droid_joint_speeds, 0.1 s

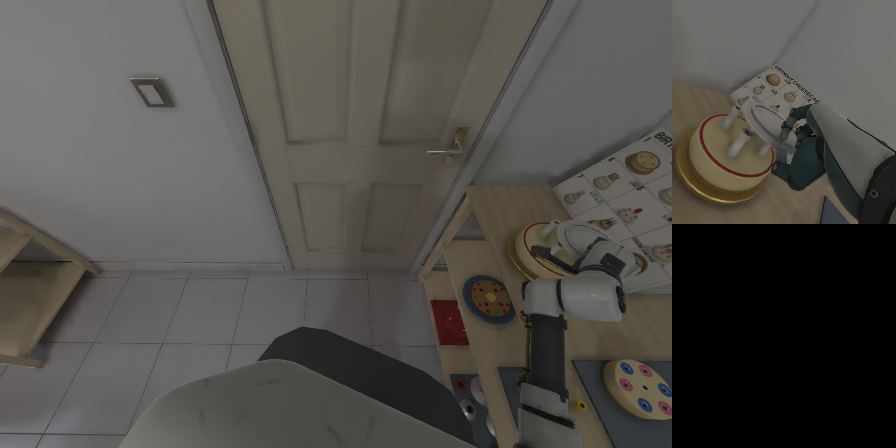R joints 6 20 96 -27 -46 49, 542 -427 164, 47 -29 -83, 71 -44 56, 5, tips 19 33 106, 23 60 110, 6 45 63, -10 43 56, -22 42 51. Torso joints 462. Base. Camera 59 22 696, 55 22 -80, 37 -93 0

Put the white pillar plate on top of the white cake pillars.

[0.41, -0.24, -0.51, -0.35, 0.07, 0.13, 1.00, 0.000, 0.000, 0.000, 0.000, 0.000, 0.000, 0.000, 0.000, 0.000, 0.000, 0.000, 0.000, 0.000, 0.000, 0.000, 0.000, 0.000, 0.000, 0.00]
